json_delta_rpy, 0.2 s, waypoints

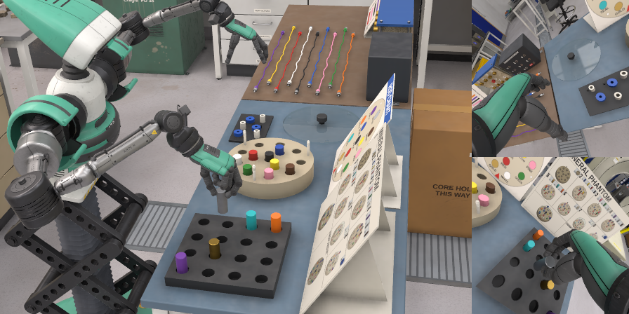R 505 -264 153, 0 0 -100, 99 13 0, 17, tips 15 30 124, 24 61 125, 6 62 125, -10 40 60, -21 40 54. L 429 444 182, 0 0 -100, -99 -13 0, 96, tips 15 12 123, 21 -106 124, 4 -106 125, -13 -107 122, -28 -104 102. Base. Camera 849 -1540 1039, -20 83 -52, 98 20 -5

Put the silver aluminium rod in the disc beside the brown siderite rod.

{"right": {"position": {"x": 41.6, "y": 92.6, "z": 16.3}, "rotation": {"roll": 0.0, "pitch": 0.2, "yaw": 4.9}, "grip": 0.02, "thumb": {"thumb_x": 1.0, "thumb_y": 13.5, "thumb_z": -3.5}, "index": {"index_x": -1.6, "index_y": -7.4, "index_z": -2.7}, "middle": {"middle_x": 0.2, "middle_y": -6.8, "middle_z": -2.4}, "ring": {"ring_x": -0.5, "ring_y": 1.4, "ring_z": -2.8}, "little": {"little_x": -0.3, "little_y": 1.1, "little_z": -2.9}}, "left": {"position": {"x": 0.2, "y": 0.6, "z": -0.1}, "rotation": {"roll": 0.0, "pitch": 0.0, "yaw": -0.5}}, "base": {"forward": -0.1, "left": -0.2, "turn_left": 0.0}}
